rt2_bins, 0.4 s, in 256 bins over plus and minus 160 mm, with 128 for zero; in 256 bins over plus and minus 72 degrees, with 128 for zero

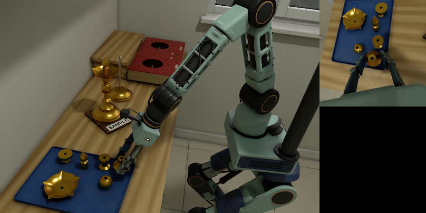R 501 242 58, 45 13 -88, 26 -97 -1, 54. Base. Camera 390 887 739, 0 -82 -57, -99 -6 9

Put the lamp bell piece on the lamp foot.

0 128 128 142 128 128 128 172 128 128 128
